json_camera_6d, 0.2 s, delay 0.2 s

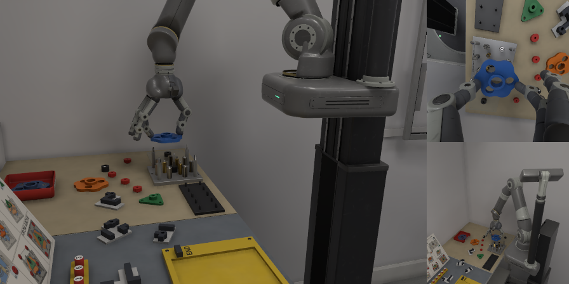R -152 -39 1277, -2 96 28, -92 9 -38, 72, tips 0 -48 176, 30 95 176, 0 47 178, -30 97 176. Base. Camera 467, 2 -96 -28
{"arm": {"position": [-0.152, -0.039, 1.277], "rotation": [0.392, 0.267, -0.880, -0.920, 0.091, -0.382], "gripper": 0.072, "thumb": [0.000, -0.048, 0.176], "index": [0.030, 0.095, 0.176], "middle": [0.000, 0.047, 0.178], "ring": [-0.030, 0.097, 0.176]}, "base": [0.000, 0.000, 0.000]}

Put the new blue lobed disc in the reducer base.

{"arm": {"position": [-0.132, 0.011, 1.286], "rotation": [0.316, 0.268, -0.910, -0.949, 0.078, -0.307], "gripper": 0.057, "thumb": [0.000, -0.037, 0.174], "index": [0.030, 0.095, 0.176], "middle": [0.000, 0.030, 0.175], "ring": [-0.030, 0.097, 0.176]}, "base": [0.000, 0.000, 0.000]}
